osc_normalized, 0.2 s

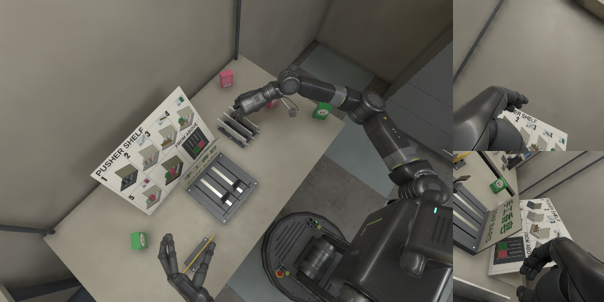R 678 -112 166, 42 21 -88, 22 92 33, 15, tips 15 32 124, 24 62 126, 6 61 125, -10 41 66, -21 39 59. L 479 336 342, 57 -81 -15, -77 -47 -43, 96, tips 15 12 123, 21 -106 124, 4 -106 125, -13 -107 122, -28 -104 102. Base. Camera 405 287 995, 24 -28 -93, -76 -65 0

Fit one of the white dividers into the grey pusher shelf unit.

[0.066, 0.052, -0.120, -0.193, -0.009, 0.134, 0.68, 0.000, 0.000, 0.000, 0.000, 0.000, 0.000, 0.000, 0.000, 0.000, 0.000, 0.000, 0.000, 0.000, 0.000, 0.000, 0.000, 0.000, 0.000, 0.000, 0.000, 0.000, -1.00, 0.000, 0.000, 0.000, 0.000, 0.000, 0.000, 0.000, 0.000, 0.000, 0.000, 0.000, 0.000, 0.000, 0.000, 0.000, 0.000, 0.000, 0.000]
